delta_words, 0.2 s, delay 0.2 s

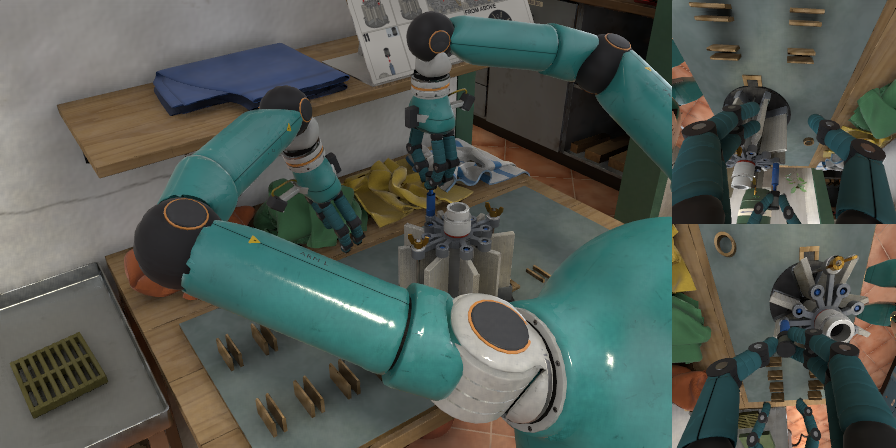R 127 502 936, 1 100 -2, 52 -2 -86, 8, tips 0 -14 145, 12 12 147, -12 11 146. L -30 546 853, 26 95 16, -50 -1 86, 53, tips 0 36 145, 12 -35 147, -12 -35 147. Base. Camera 753, -3 53 85, 100 6 0

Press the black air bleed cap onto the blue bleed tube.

R down 5 close 8t500508496i500494497m500494497 L right 0 open 1t500500500i500500500m500500500
